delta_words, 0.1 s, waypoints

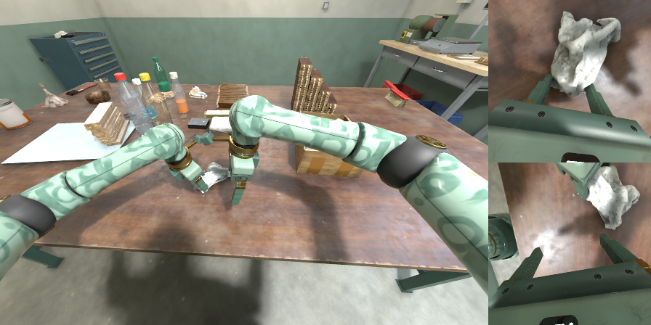R -30 368 295, -21 98 -3, -12 0 99, 110. L -160 443 358, 16 97 17, 73 0 -69, 64. Camera 1258, 0 70 72, 100 0 0

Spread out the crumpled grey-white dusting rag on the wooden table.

R left 1 away 1 tipaway 0 L left 13 down 10 near 17 cw 9 tipleft 1 close 1
